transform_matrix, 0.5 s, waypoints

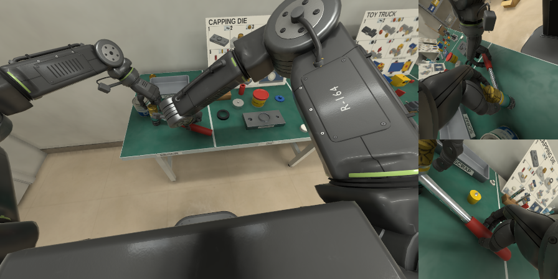R 497 18 36, 0 0 -100, 92 -40 0, 19, tips 13 22 104, 21 54 105, 6 54 105, -9 36 47, -18 35 43. L 547 156 97, 8 13 -99, 24 96 14, 27, tips 13 -12 104, 13 -66 105, 5 -37 62, -8 -34 55, -18 -33 50. Base. Camera 123 -8 489, 54 -7 -84, -13 -99 0
right matrix: 0.396 0.918 0.001 0.497 0.918 -0.396 0.001 0.018 0.002 0.001 -1.000 0.036; gripper: 0.019; thumb: 0.013 0.022 0.104; index: 0.021 0.054 0.105; middle: 0.006 0.054 0.105; ring: -0.009 0.036 0.047; little: -0.018 0.035 0.043
left matrix: -0.968 0.238 0.077 0.547 0.246 0.961 0.129 0.156 -0.043 0.144 -0.989 0.097; gripper: 0.027; thumb: 0.013 -0.012 0.104; index: 0.013 -0.066 0.105; middle: 0.005 -0.037 0.062; ring: -0.008 -0.034 0.055; little: -0.018 -0.033 0.050
base: 0.000 0.000 0.000

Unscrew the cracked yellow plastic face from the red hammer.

right matrix: 0.392 0.920 0.000 0.496 0.920 -0.392 0.000 0.018 0.000 0.000 -1.000 0.034; gripper: 0.005; thumb: 0.016 0.040 0.098; index: 0.019 0.045 0.103; middle: 0.005 0.047 0.103; little: -0.017 0.034 0.043
left matrix: -0.968 0.238 0.076 0.547 0.247 0.960 0.132 0.156 -0.042 0.146 -0.988 0.097; gripper: 0.020; thumb: 0.013 -0.014 0.104; index: 0.013 -0.057 0.105; little: -0.018 -0.033 0.051
